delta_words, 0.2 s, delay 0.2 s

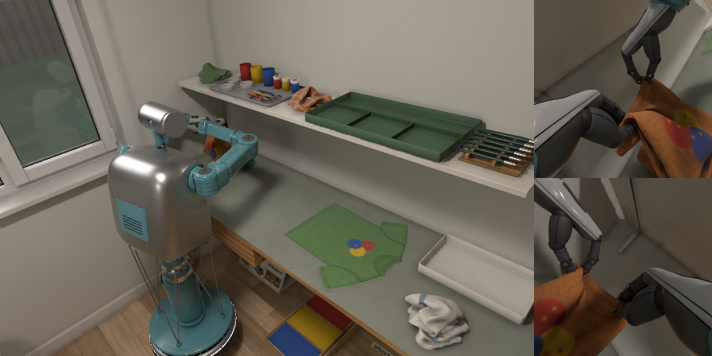R -309 817 1827, 18 88 45, 34 -48 81, 0, tips 12 46 122, 22 53 125, 5 57 127. L -402 837 1904, 43 90 10, -87 44 -20, 0, tips 21 -45 121, 23 -61 126, 5 -58 125. Base. Camera 1875, -5 52 85, 100 9 0

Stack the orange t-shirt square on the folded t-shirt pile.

R right 13 down 32 near 1 tipnear 2 cw 1 tipleft 1t508532481i498476487m500482490 L right 10 down 38 near 1 cw 2 tipleft 2t500470481i496529486m500513494 B500500500
